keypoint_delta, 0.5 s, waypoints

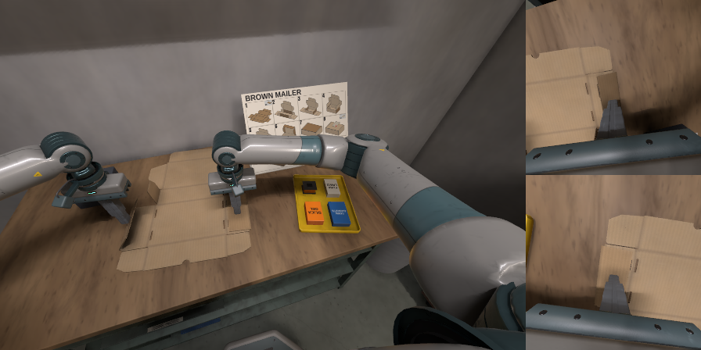R -85 582 401, 0 100 0, -98 1 -17, 0. L -416 545 342, -1 100 0, -98 -1 -17, 0. Base. Head -14 46. Camera 1460, 0 72 69, 100 0 0

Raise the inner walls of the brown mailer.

R501507499496500500496500500 L518541503506501501506500501 B500500500 E500499
